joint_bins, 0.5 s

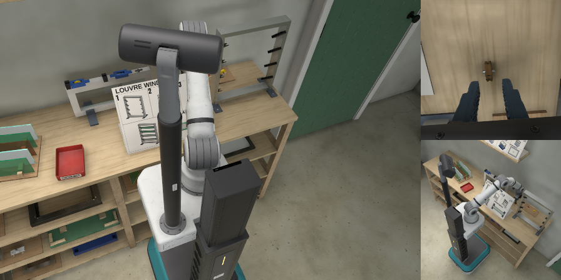R joints 15 53 83 -2 44 75, 665 -170 75, 0 -2 -100, 100 2 0, 29. Torso joints 614. Base. Camera -528 292 1202, 55 -30 -78, -39 -92 8

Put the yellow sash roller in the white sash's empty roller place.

127 134 108 47 135 183 67 128 128 128 128
